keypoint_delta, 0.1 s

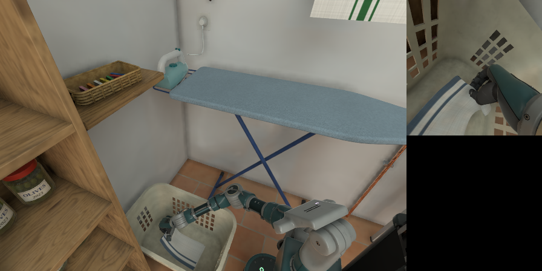R -224 1224 587, -2 100 -1, -91 -1 41, 1, tips 15 42 122, 20 57 125, 4 59 125, -13 55 122, -28 56 110. Camera 1320, 0 63 78, 100 0 0

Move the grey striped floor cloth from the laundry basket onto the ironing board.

R500484500496499503504500499t502517493i500488496m500496499r500499500l500499500
